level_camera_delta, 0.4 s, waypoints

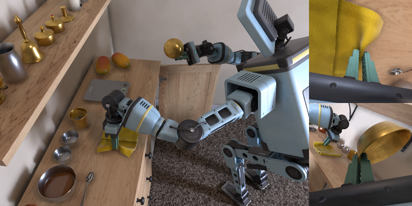R 111 694 1017, -78 -17 -60, -33 -70 64, 4. L -167 850 604, -4 95 -31, -14 -31 -94, 9. Camera 1687, 0 71 71, 100 0 0

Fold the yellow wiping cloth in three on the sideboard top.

R500500500500500500496 L503489514475500503499
